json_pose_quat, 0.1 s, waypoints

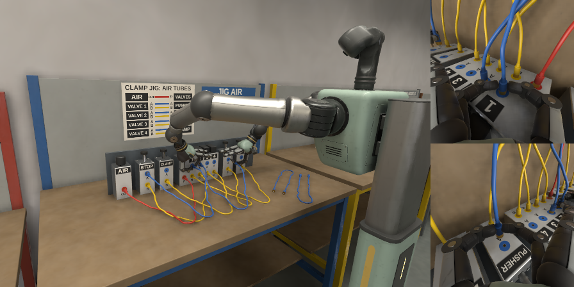R 604 122 96, 20 54 -82, 1 83 55, 6, tips 0 -18 128, 23 102 130, 0 5 132, -23 103 129. L 643 345 96, 16 -56 -81, 3 83 -56, 13, tips 0 17 127, 23 -99 133, 0 -13 130, -23 -103 128. Base. Camera -400 934 527, 80 -55 -25, -55 -83 4
{"right": {"position": [0.604, 0.122, 0.096], "rotation": [0.095, 0.034, 0.952, 0.288], "gripper": 0.006, "thumb": [0.000, -0.018, 0.128], "index": [0.023, 0.102, 0.130], "middle": [0.000, 0.005, 0.132], "ring": [-0.023, 0.103, 0.129]}, "left": {"position": [0.643, 0.345, 0.096], "rotation": [0.079, -0.010, 0.952, -0.295], "gripper": 0.013, "thumb": [0.000, 0.017, 0.127], "index": [0.023, -0.099, 0.133], "middle": [0.000, -0.013, 0.130], "ring": [-0.023, -0.103, 0.128]}, "base": [0.000, 0.000, 0.000]}

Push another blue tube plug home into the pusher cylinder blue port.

{"right": {"position": [0.607, 0.121, 0.092], "rotation": [0.095, 0.035, 0.952, 0.290], "gripper": 0.000, "thumb": [0.000, 0.000, 0.116], "index": [0.023, 0.103, 0.129], "middle": [0.000, -0.025, 0.105], "ring": [-0.023, 0.104, 0.128]}, "left": {"position": [0.643, 0.346, 0.101], "rotation": [0.077, -0.019, 0.953, -0.294], "gripper": 0.025, "thumb": [0.000, 0.024, 0.129], "index": [0.023, -0.103, 0.130], "middle": [0.000, -0.021, 0.130], "ring": [-0.023, -0.104, 0.128]}, "base": [0.000, -0.001, 0.000]}
